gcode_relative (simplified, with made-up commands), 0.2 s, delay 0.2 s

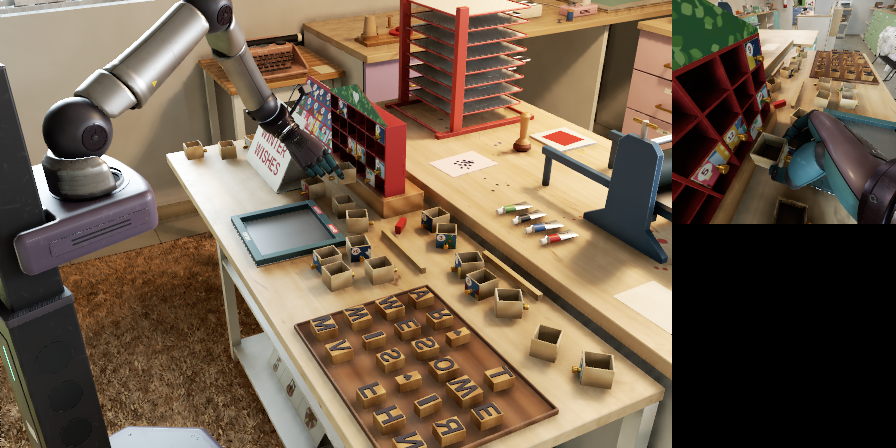R 657 5 88, 58 -18 -79, -30 -95 0, 25, tips 16 19 124, 15 73 125, 6 45 62, -10 43 56, -22 42 51. Base. Camera -339 -1151 788, 57 66 -49, 75 -66 -3

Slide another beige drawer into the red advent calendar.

G91 G1 X0.9 Y0.0 Z0.0 A0.0 B0.0 C0.0 S9.8
M100 (thumb) -1.0 -0.1 -0.4
